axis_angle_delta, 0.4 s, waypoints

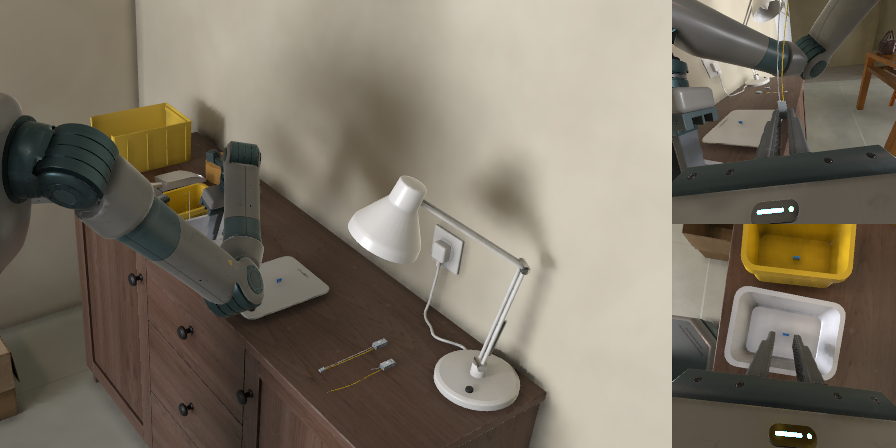R 646 -326 39, 24 25 -94, 71 -71 0, 32. L 467 -294 117, -49 -85 -21, -86 50 0, 12. Camera -1080 -758 1114, 86 8 -50, 14 -99 8

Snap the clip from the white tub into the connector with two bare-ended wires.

right position: 0.3 0.0 -0.7; rotation: 0.50 0.82 0.29 0.1; gripper: 2.4
left position: 0.0 0.0 0.0; rotation: -0.73 -0.68 0.00 0.1; gripper: 0.0
